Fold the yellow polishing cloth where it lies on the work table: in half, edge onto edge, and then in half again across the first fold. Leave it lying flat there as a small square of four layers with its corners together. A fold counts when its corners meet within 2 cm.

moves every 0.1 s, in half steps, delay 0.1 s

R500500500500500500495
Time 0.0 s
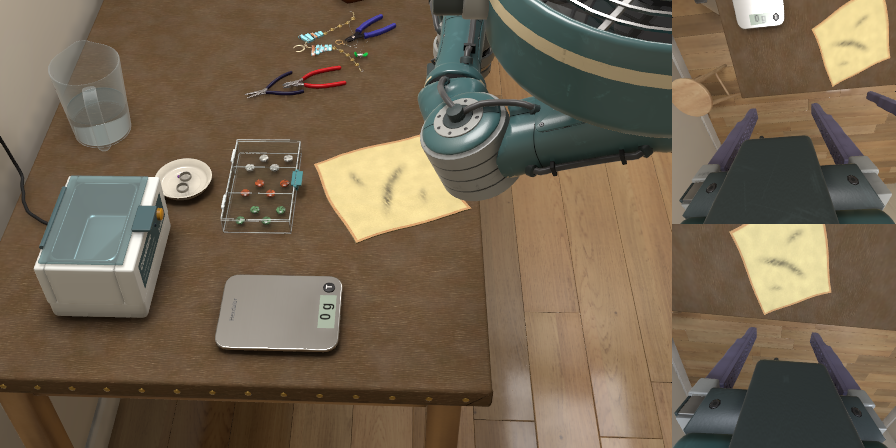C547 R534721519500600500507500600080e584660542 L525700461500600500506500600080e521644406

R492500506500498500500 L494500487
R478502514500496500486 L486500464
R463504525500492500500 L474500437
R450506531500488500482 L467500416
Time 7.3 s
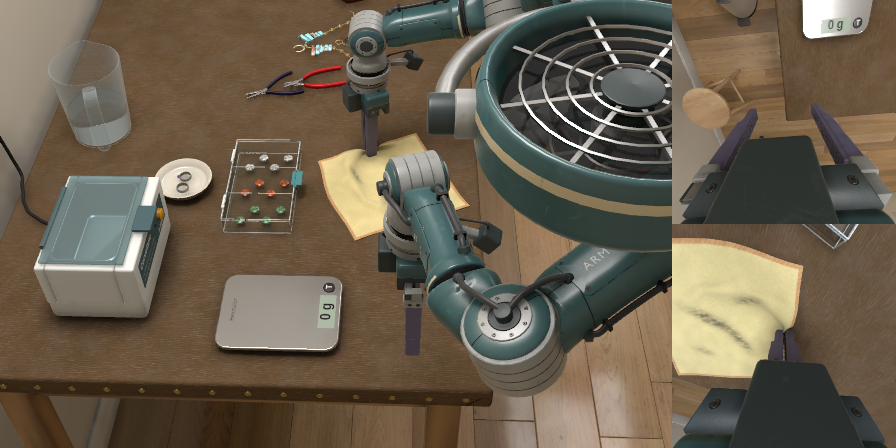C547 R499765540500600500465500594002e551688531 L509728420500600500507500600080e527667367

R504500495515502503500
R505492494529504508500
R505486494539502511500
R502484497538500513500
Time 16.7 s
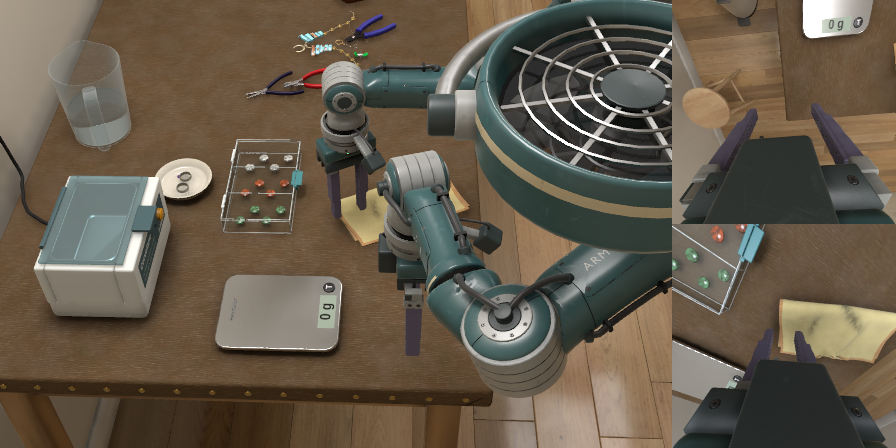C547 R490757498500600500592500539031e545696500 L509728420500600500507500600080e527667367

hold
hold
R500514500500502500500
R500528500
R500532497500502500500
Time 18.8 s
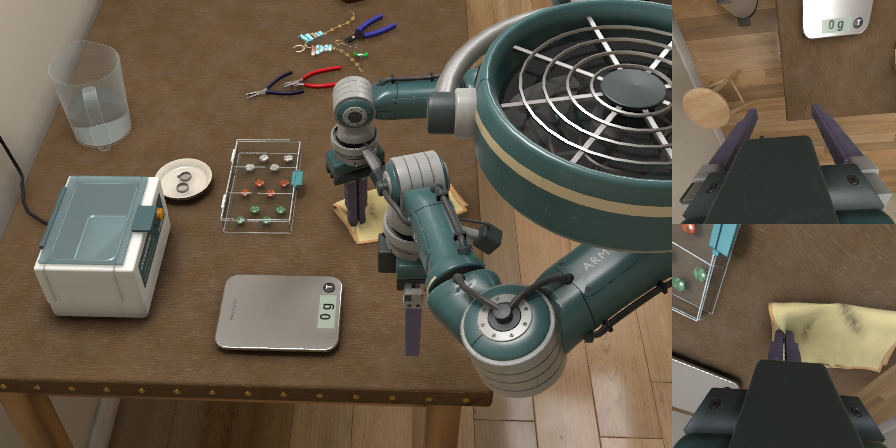C547 R492764499497600499593503537002e550699500 L509728420500600500507500600080e527667367

R500478500487500535500
R501482498487500535500
R502484501487500535500
R502484501487500535500
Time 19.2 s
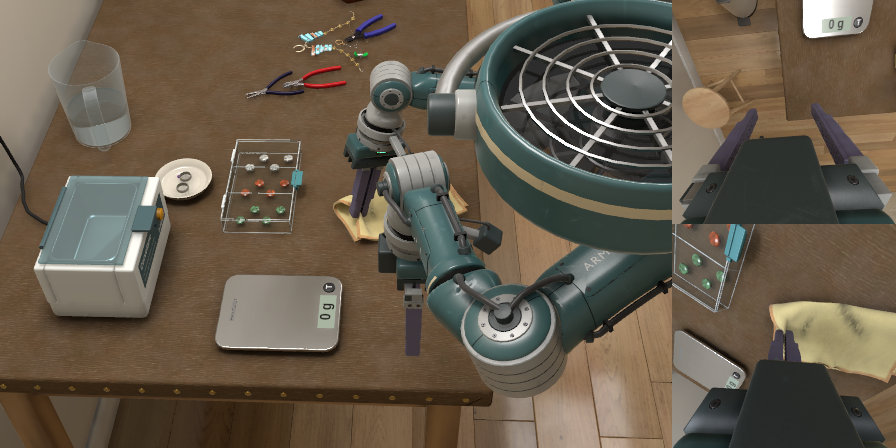C547 R493760499475596490589527536002e564705502 L509728420500600500507500600080e527667367

R503486502487500535500
R504488501487500535500
R506488502487500535500e568504512
R511484505485500534500e568500512
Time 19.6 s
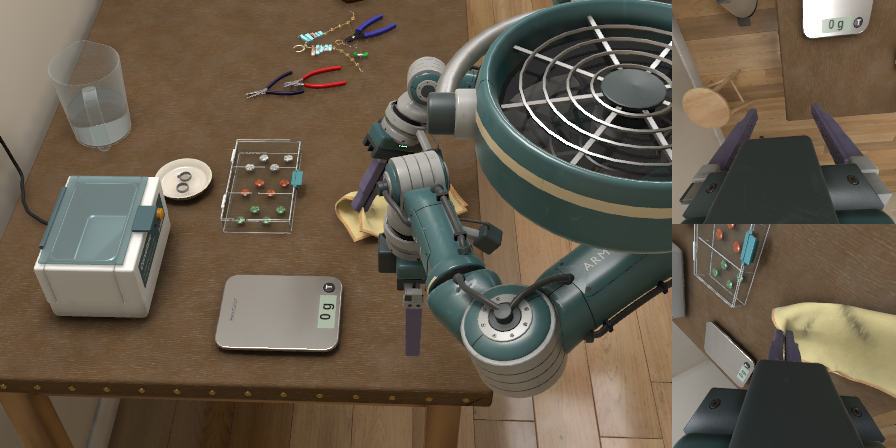C547 R494757499454587482580550532002e577708503 L509728420500600500507500600080e527667367

R519482509489500529500e566496511
R537484514493500520500
R555488520
R566496525
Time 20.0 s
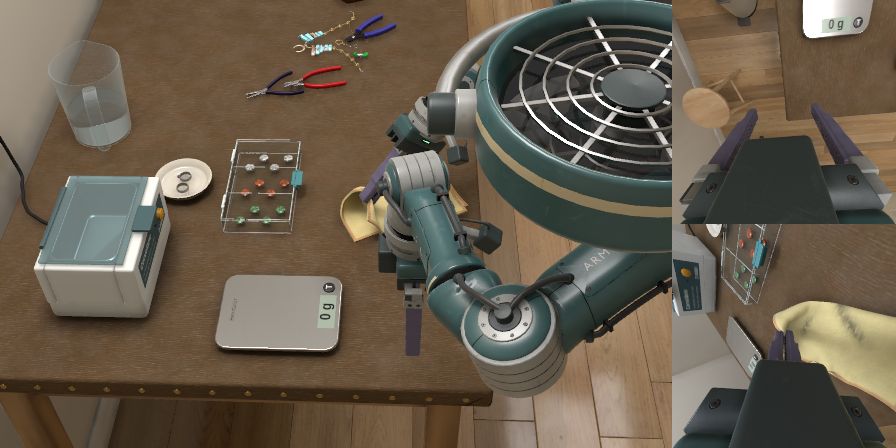C547 R496754500439576476570566528002e589707505 L509728420500600500507500600080e527667367

R562502523
R541504515
hold
hold
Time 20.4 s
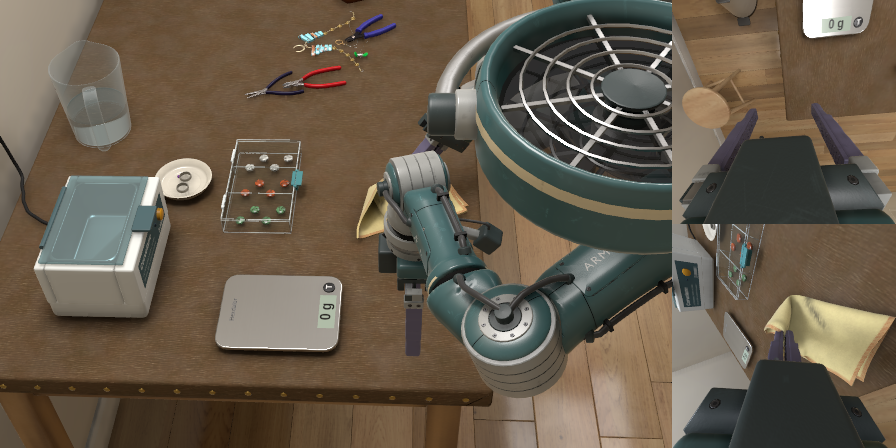C547 R509754505437574476569567528002e600704508 L510728420500600500507500600080e527667367

hold
hold
hold
R485500494498500499500
R468498486
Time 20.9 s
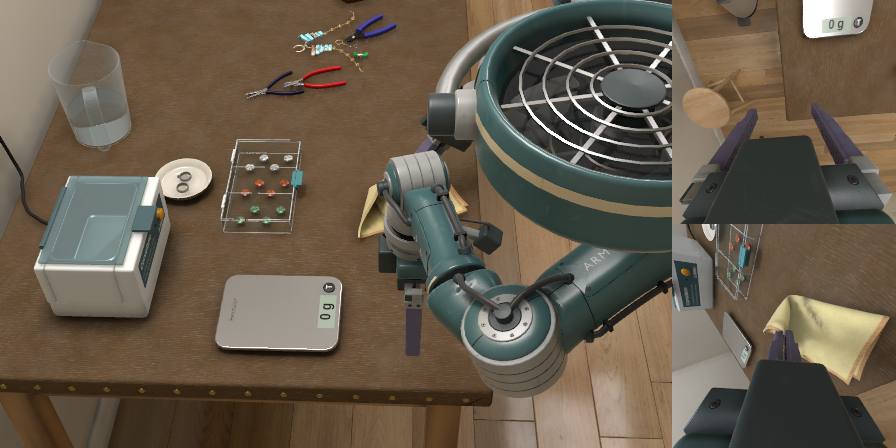C547 R509754505438574475569567528002e601704508 L509728420500600500507500600080e527667367

R450498481
R442500478
R442508478502500494500
R450516481504500488500
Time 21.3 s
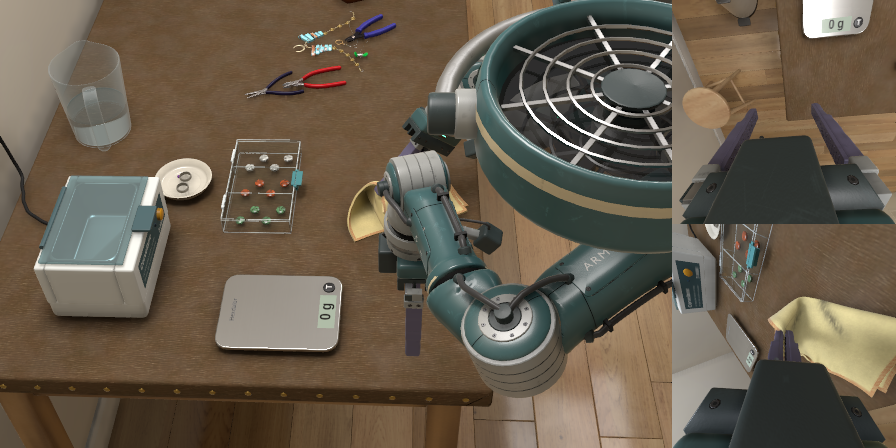C547 R501754502438574475569567527002e593707507 L509728420500600500507500600080e527667367

R465518487509500477500
R481516491512500469500
R491512496514500463500
R496512499514500463500
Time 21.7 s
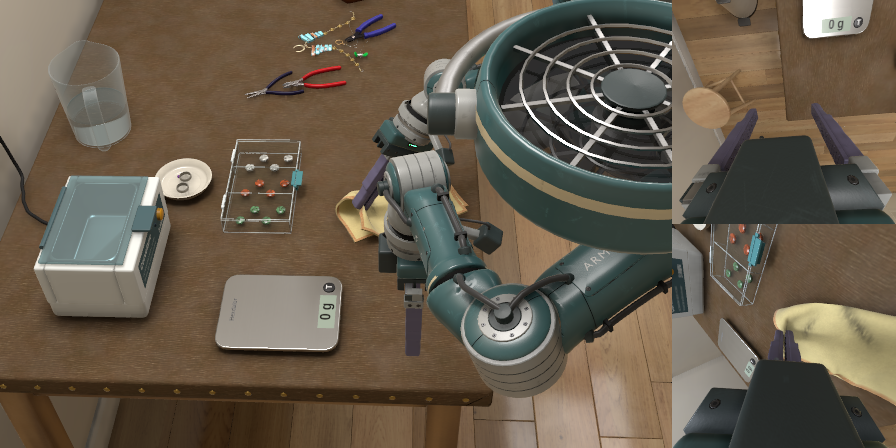C547 R493757499449583479577556531002e579708505 L509728420500600500507500600080e527667367

R497512500514500463500
R497514498514500463500
R497516498514500463500
R497518498514500463500
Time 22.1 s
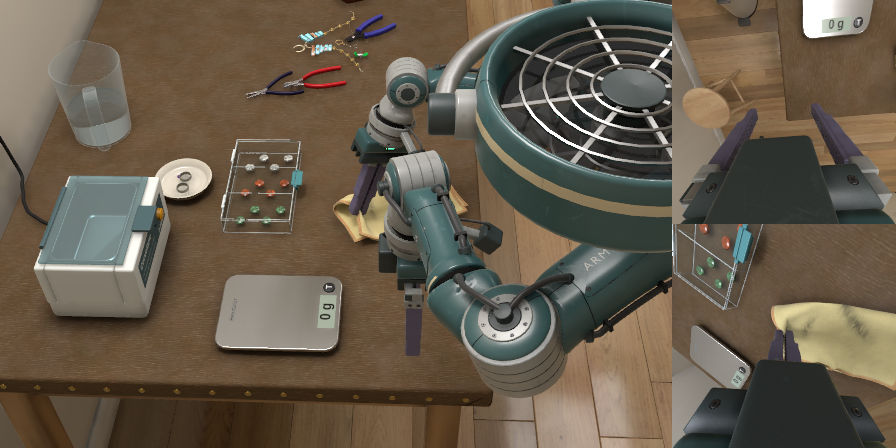C547 R493759499471595488588532535002e566706504 L509728420500600500507500600080e527667367

R498518499512500467500
R498514499511500471500
R500512500509500477500
R500510500507500483510
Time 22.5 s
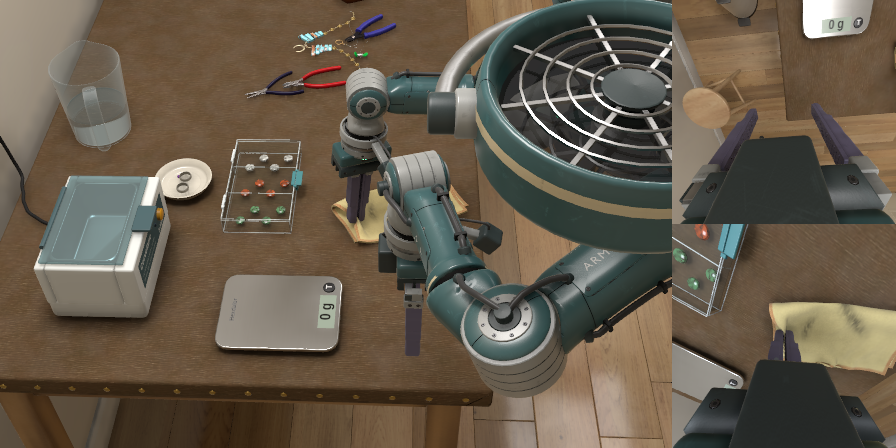C547 R492763498492600496593508536002e552700501 L509728420500600500507500600080e527667367

R500506500504500491500
R498504499502500497522
R497502498
R490498497500500500527
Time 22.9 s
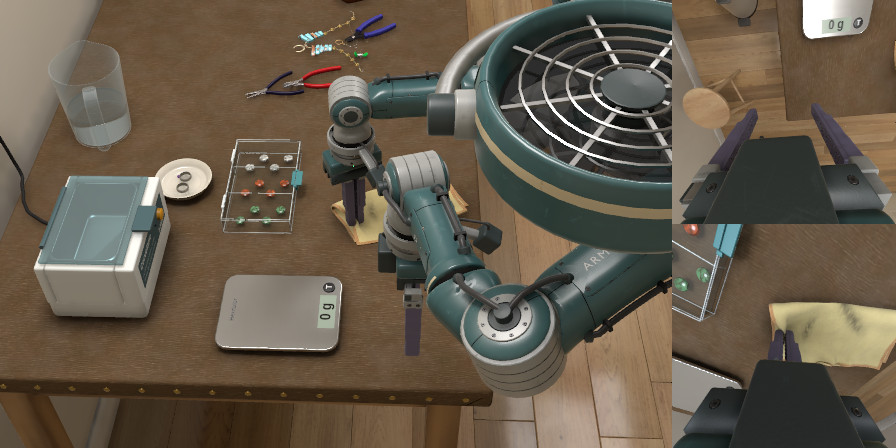C547 R492764498500600500593500537007e547697500 L509728420500600500507500600080e527667367

R486496495
R488494496
R491490496
R494484498
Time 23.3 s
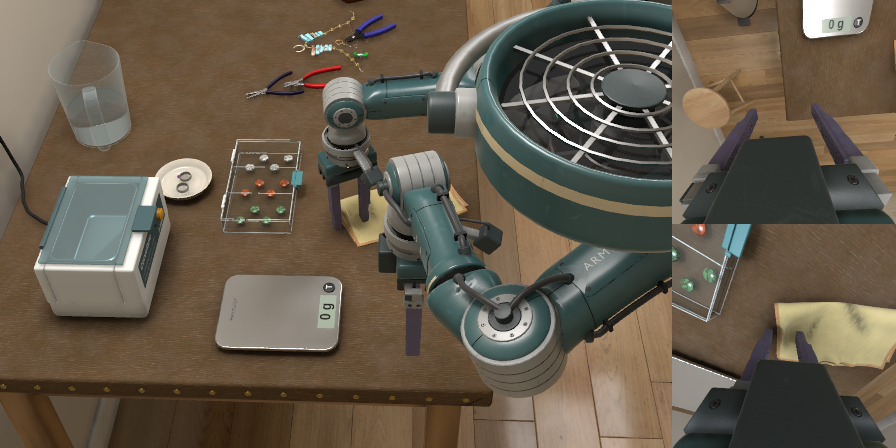C547 R490763497501600500593499537034e544695499 L509728420500600500507500600080e527667367

R497482498
R498482499
R500488500
hold
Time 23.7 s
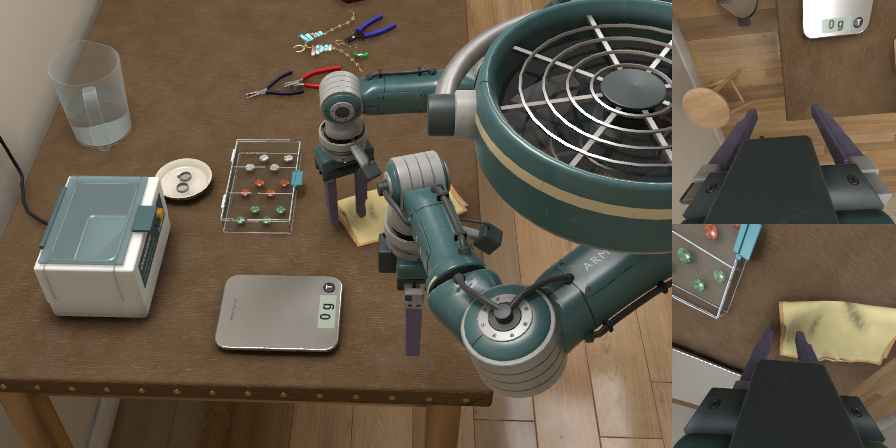C547 R489760497500600500593500537034e544695499 L509728420500600500507500600080e527667367

hold
hold
R502508501501500498497
R500522503501498496497
R502530501502498494500
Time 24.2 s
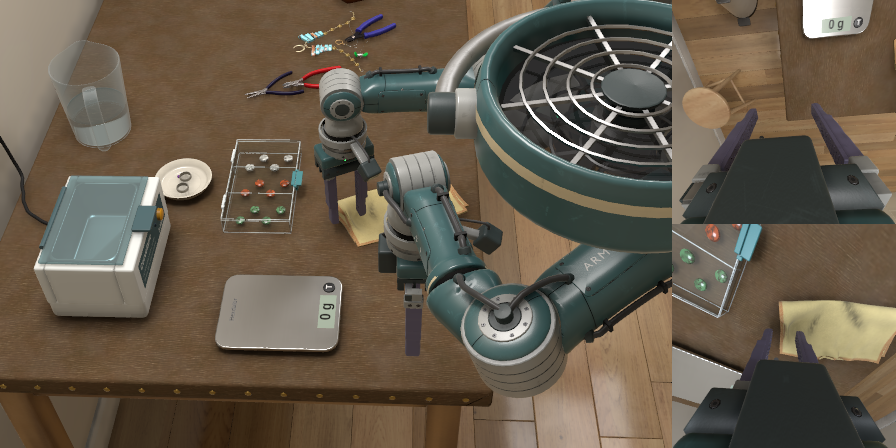C547 R489760497501600500593499536034e544695499 L509728420500600500507500600080e527667367

R500528500
R500524500
R500520500
R502516501
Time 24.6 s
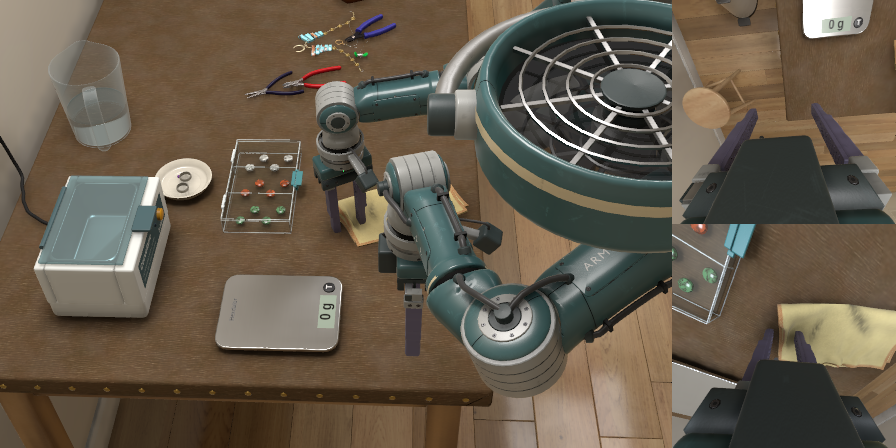C547 R489765497504600501593496537031e541692499 L509728420500600500507500600080e527667367

R502514501
R502508501499500502493
R503504502
R506504502502500501485
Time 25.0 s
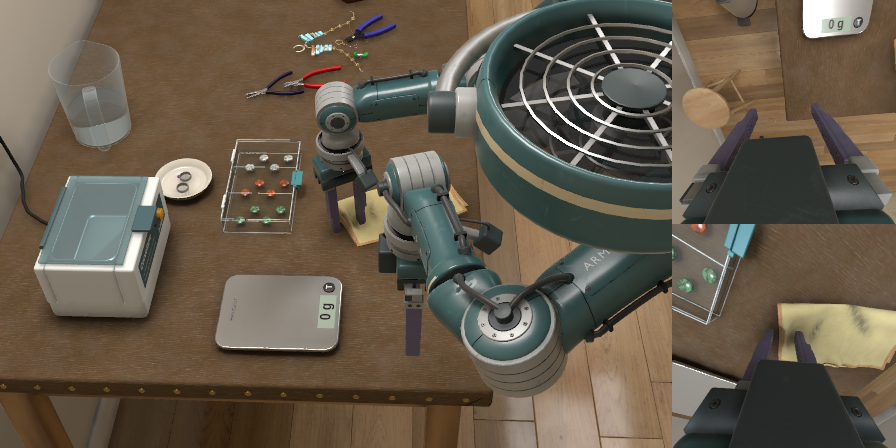C547 R489765497504600501593496537031e541692499 L509728420500600500507500600080e527667367

R509504504
R511504505500500500480
R508504503
R509504501499500502495
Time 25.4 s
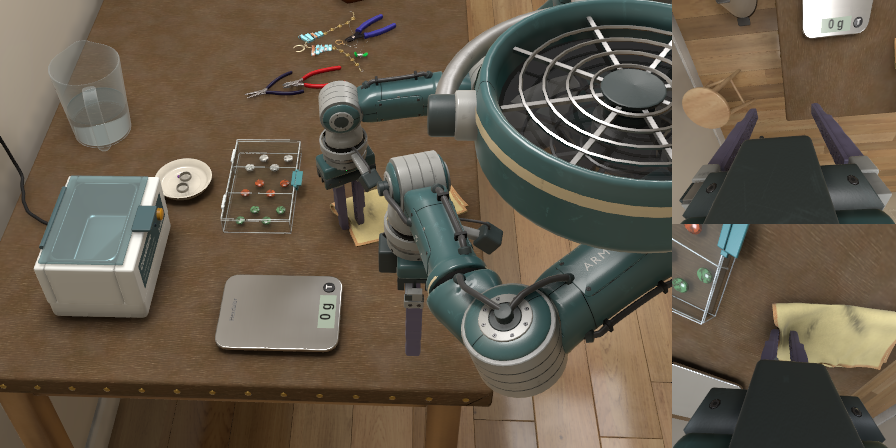C547 R491765498504600502593496537011e543694499 L510728420500600500507500600080e527667367

R510504503
R510506503
hold
hold
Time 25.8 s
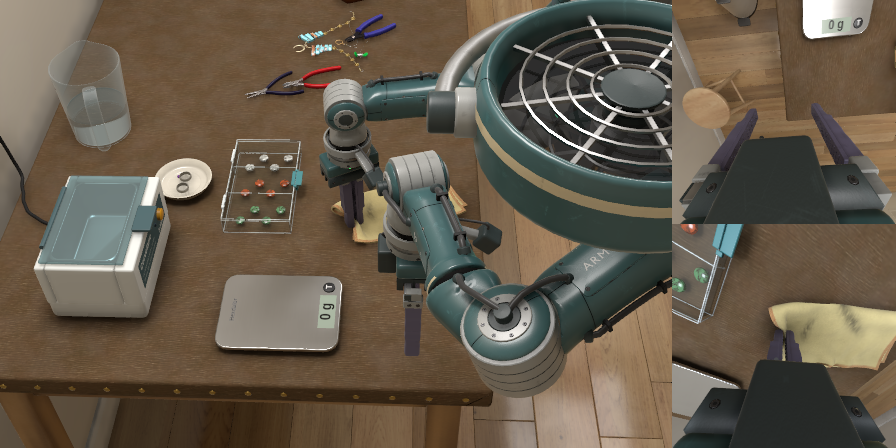C547 R492765499503600501593497537004e545695500 L509728420500600500507500600080e527667367

hold
R508498503495500511500
R508490503490500525500
R509484501487500535500
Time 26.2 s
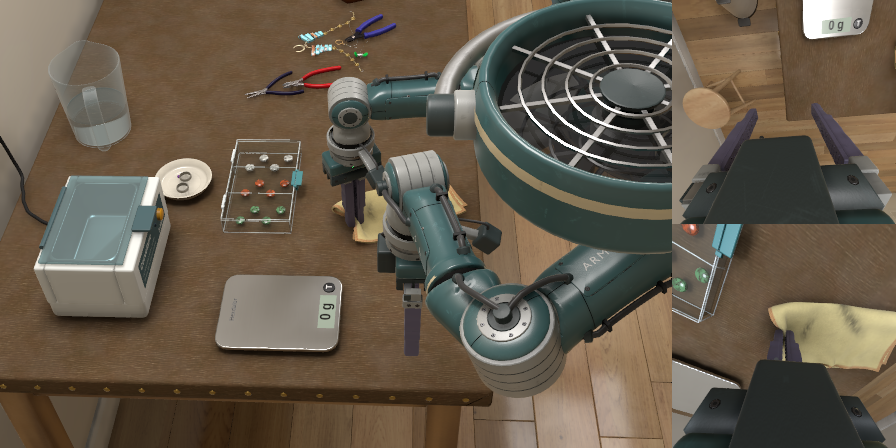C547 R492764499498600499593502537004e547697500 L509728420500600500507500600080e527667367

R504480501486500537500
R502480501486500537500
R502482501487500535500
R503484502487500535500
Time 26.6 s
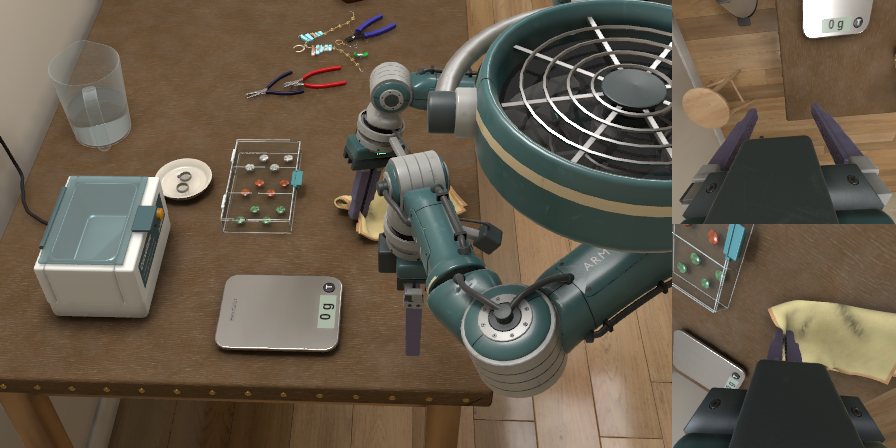C547 R493761499475596489589528536004e562705503 L509728420500600500507500600080e527667367

R504486501487500535500
R506486502486500537500
R506488502486500537500
R511486505487502535500
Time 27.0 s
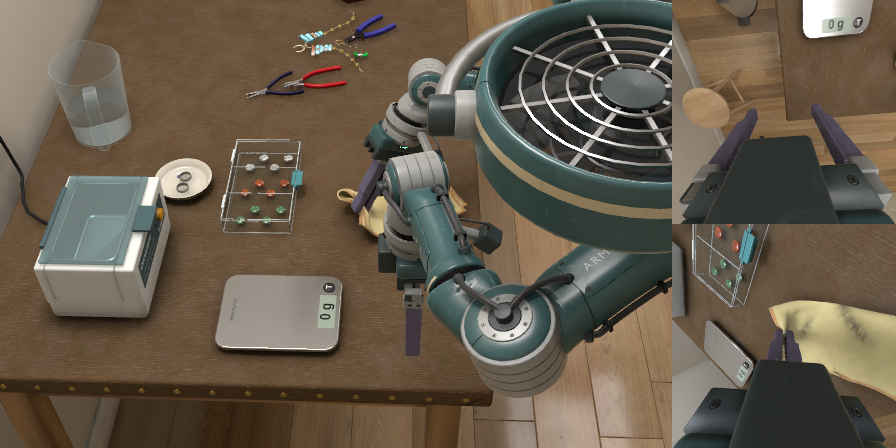C547 R494758499456588482581548533004e575708504 L509728420500600500507500600080e527667367

R519482509488502531500
R537482514492500521500
R554486522
R566494525
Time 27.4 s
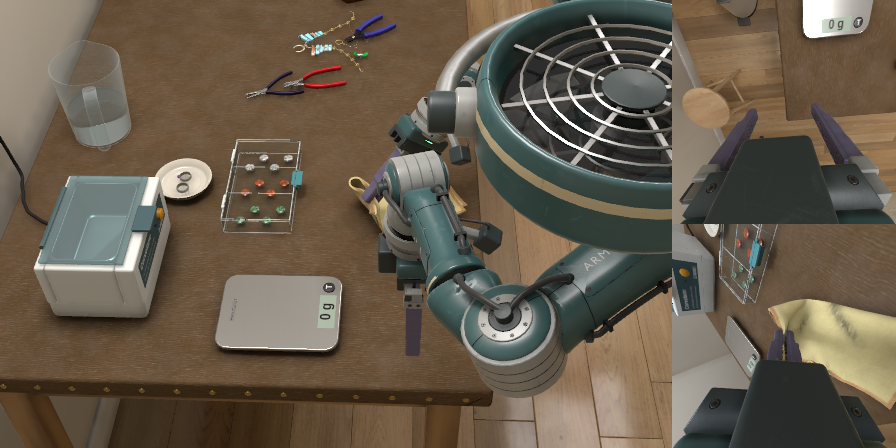C547 R499755501439575476570566528004e589707505 L509728420500600500507500600080e527667367

R564502524
R543504516
hold
hold
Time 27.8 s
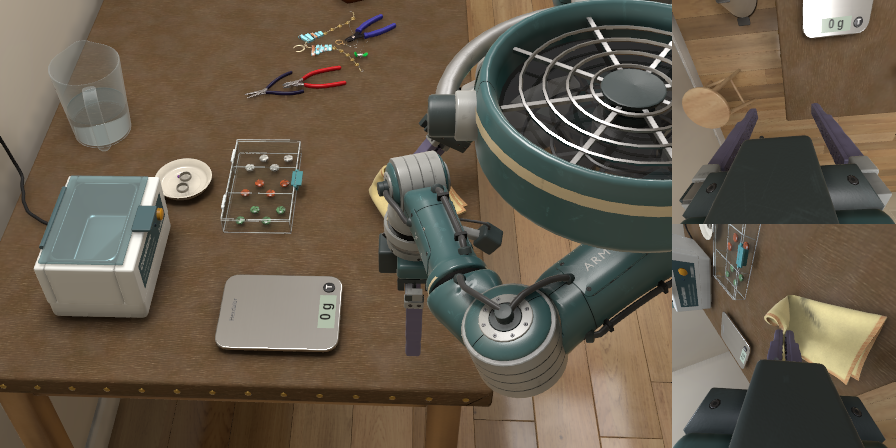C547 R509754505438575475569567528004e600705508 L510728420500600500506500600080e527667367

hold
hold
R516502505
R533504512
R551506518
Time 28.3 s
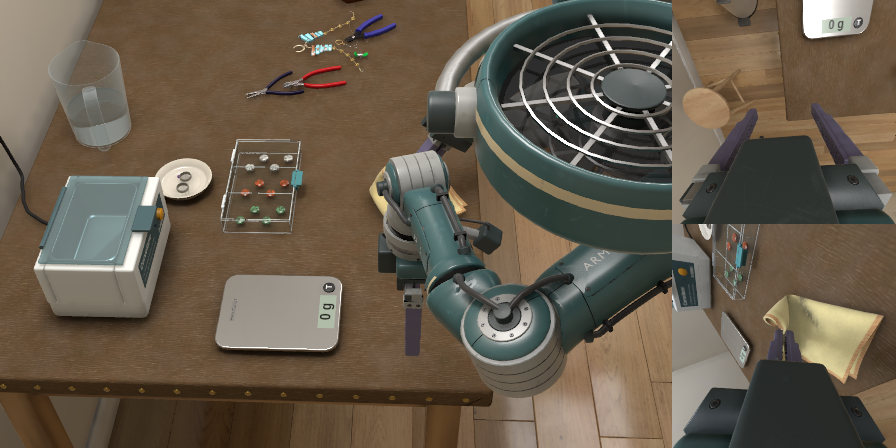C547 R511755506438575475569566528004e601704508 L509728420500600500507500600080e527667367

R556506521
R559510521
R559514521
R551516518
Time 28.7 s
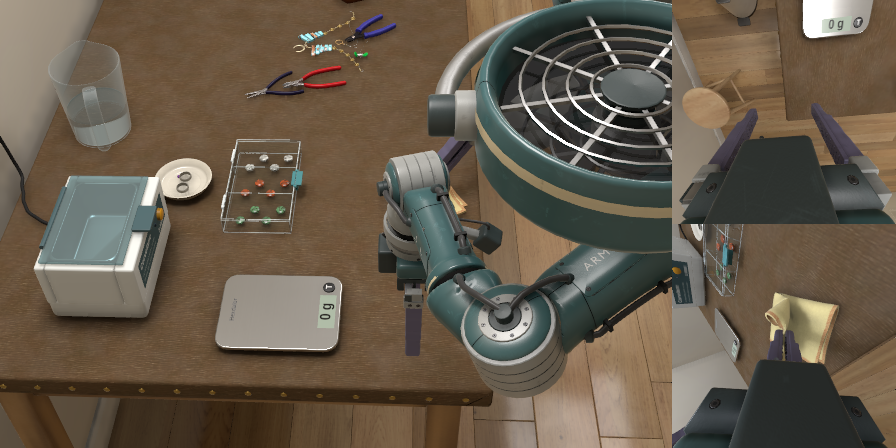C547 R522756510438575475569566528004e610700510 L509728420500600500507500600080e527667367

R541516515500502500500
R529514511
R520510507499500502521
R512506504
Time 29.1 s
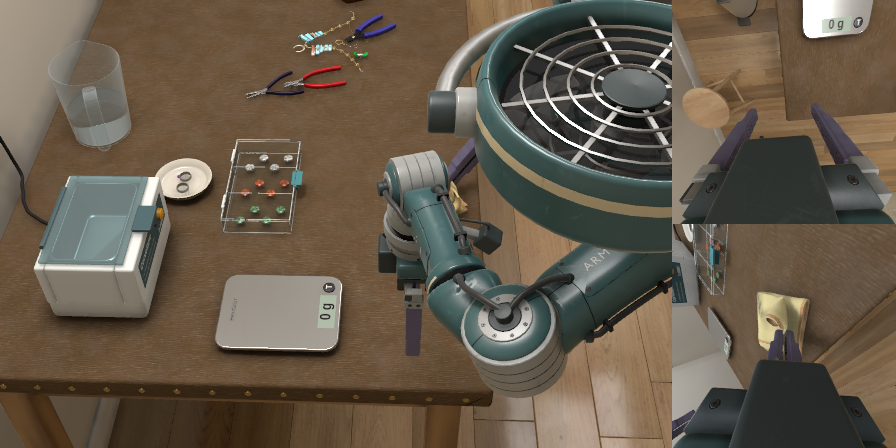C547 R529759513438575476570567527004e616696511 L509728420500600500506500600080e527667367

R506502502500500500500
hold
R498500499
hold
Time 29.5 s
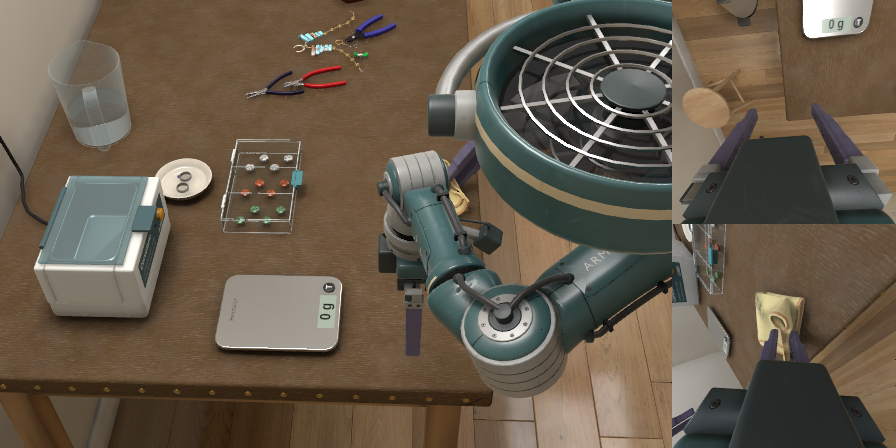C547 R530759513438574476569567527022e617695511 L509728420500600500507500600080e527667367

R500500500
R508494503
R515484506501500498500
R517468510503500490500
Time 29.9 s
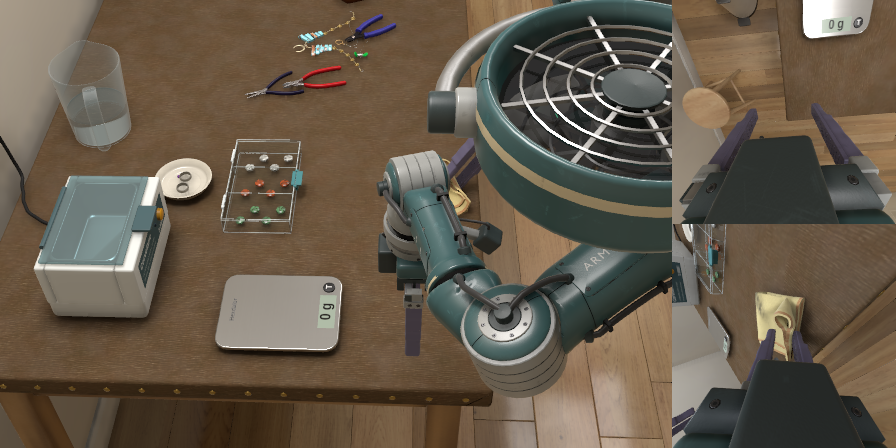C547 R530759513438574476569567527025e617695511 L509728420500600500507500600080e527667367

R512456511507498480503
R496458512510498473500
R485468511512500467511
R475478511513500465500
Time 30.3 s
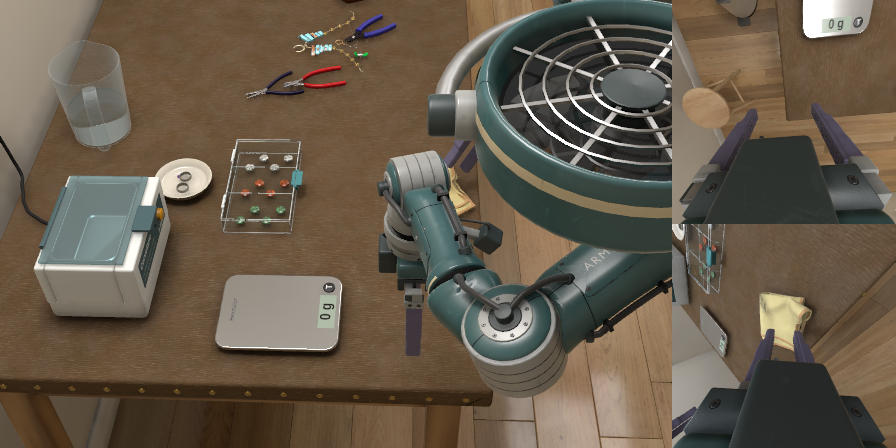C547 R532751515449583479577555531032e617694514 L509728420500600500507500600080e527667367

R469484512513500465509
R463492510514500463500
R461498509514500463508
R464504509514500463500
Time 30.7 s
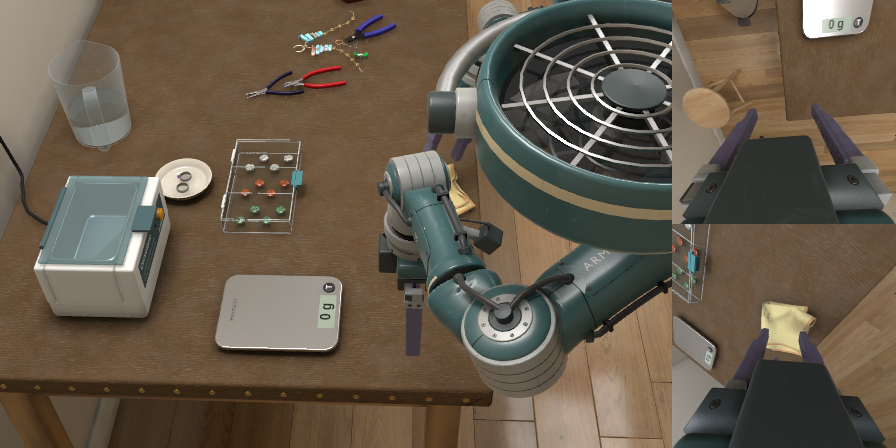C547 R526749517470595488588532535049e601700521 L509728420500600500506500600080e527667367

R467508508513500465500
R474510506512500469500
R480512503510500475500
R490514500507500480500
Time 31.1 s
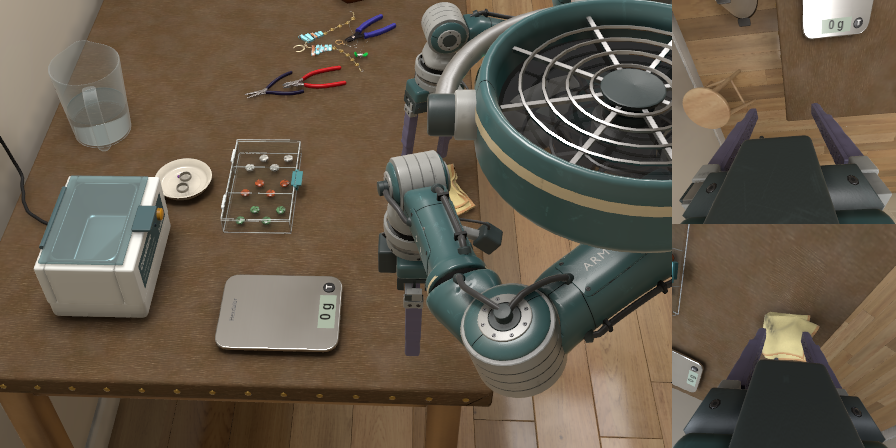C547 R520750519492600497593509536052e581702524 L509728420500600500507500600080e527667367

R494512501505500486500
R497506500503500492500
R500502500
hold
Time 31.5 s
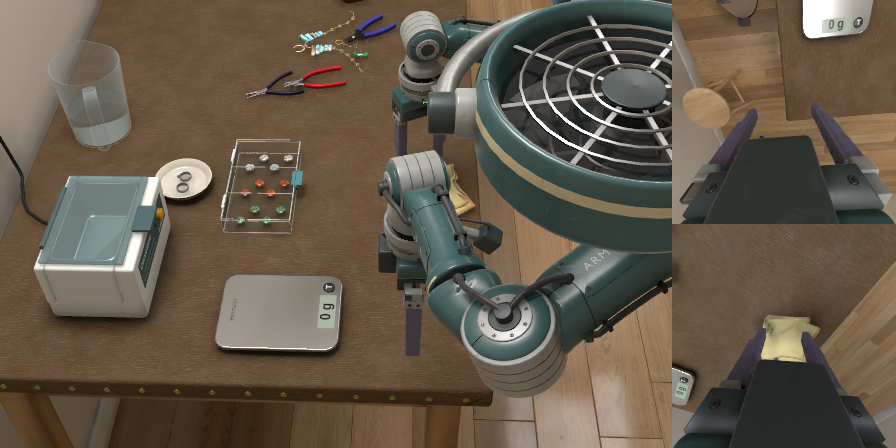C547 R519752519501600500593499536052e573702523 L509728420500600500507500600080e527667367

hold
R507522500499498502508
R513542499
R514552498
